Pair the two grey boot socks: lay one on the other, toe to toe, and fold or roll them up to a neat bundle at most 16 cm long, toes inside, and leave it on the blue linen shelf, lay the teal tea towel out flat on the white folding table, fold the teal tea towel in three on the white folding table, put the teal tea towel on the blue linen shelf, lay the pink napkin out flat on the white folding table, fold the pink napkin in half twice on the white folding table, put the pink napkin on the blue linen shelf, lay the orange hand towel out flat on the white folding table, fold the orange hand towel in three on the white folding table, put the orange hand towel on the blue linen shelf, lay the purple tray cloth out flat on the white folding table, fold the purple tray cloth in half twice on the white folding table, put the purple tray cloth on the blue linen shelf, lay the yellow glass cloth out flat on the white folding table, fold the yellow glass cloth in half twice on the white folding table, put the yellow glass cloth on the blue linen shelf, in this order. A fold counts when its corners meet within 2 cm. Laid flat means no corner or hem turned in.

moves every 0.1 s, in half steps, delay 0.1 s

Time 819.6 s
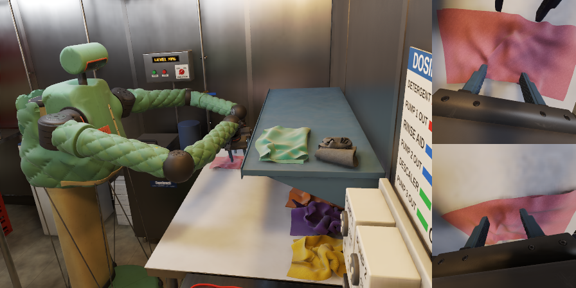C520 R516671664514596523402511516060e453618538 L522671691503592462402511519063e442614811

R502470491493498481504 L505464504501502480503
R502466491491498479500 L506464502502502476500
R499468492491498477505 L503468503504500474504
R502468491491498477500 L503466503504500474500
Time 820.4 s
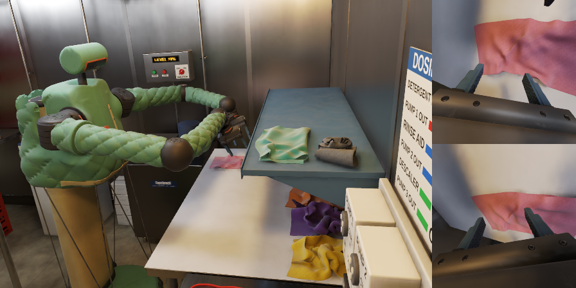C520 R518658661545588512411544509077e453605535 L525657693535587465413543522076e435609817

R501472493492496475504 L503474503502502473503
R502474491492496475500 L503476500502504473500
R504476493492496475500 L503478500501506472503
R502478494493496478500 L501478498501506474500
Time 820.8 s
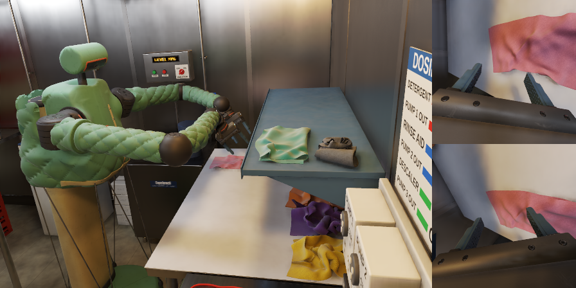C520 R519653660560579509420560503084e453600533 L526652694551579466424560525083e431607820

R498478496494496479505 L503478500501504477500
R500480497496496480500 L504480501500504479500
R500484497494496482500 L503484500500504479503
R498488496496496486500 L500486500500504484500
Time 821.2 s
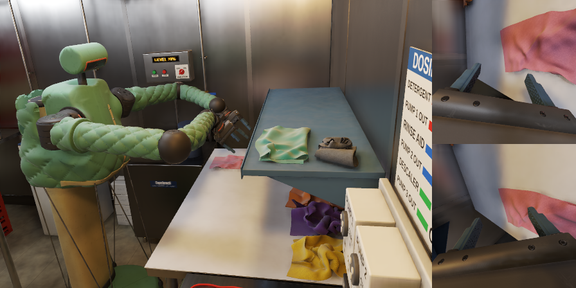C520 R520648659572569508431572498089e453597532 L527648694563569464437572528086e428605822

R498488496496498489500 L500488500500504487500
R500490497497498492500 L500490497501502490500
R500492500500498494500 L498494499500502494500
R498496499500500497500 L498496499
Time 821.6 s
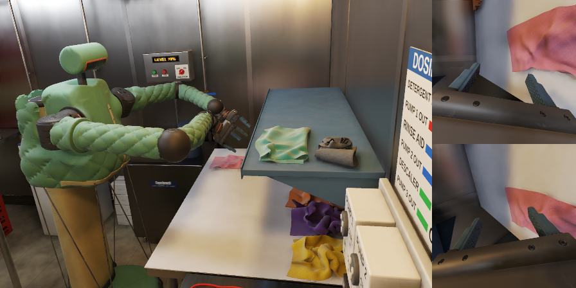C520 R520647659578563507438578494089e453596532 L528646694569562462445578530089e426605823

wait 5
L497496497
hold
hold
hold
B497500500
